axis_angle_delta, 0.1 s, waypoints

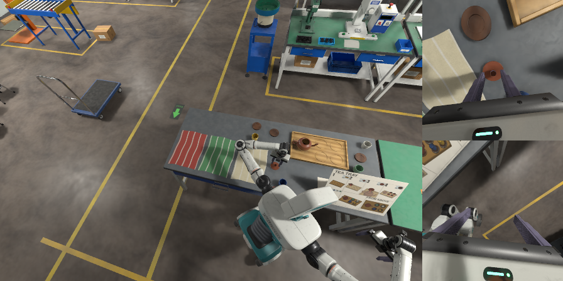R 368 -349 958, 0 0 -100, 0 -100 0, 128. L 287 355 856, 0 0 -100, 53 -85 0, 46. Base. Camera -364 -1 2284, 18 49 -85, 88 -47 -8

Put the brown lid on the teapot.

right position: 0.0 0.0 0.0
left position: 0.0 0.0 -0.2
base: 0.0 0.0 0.0
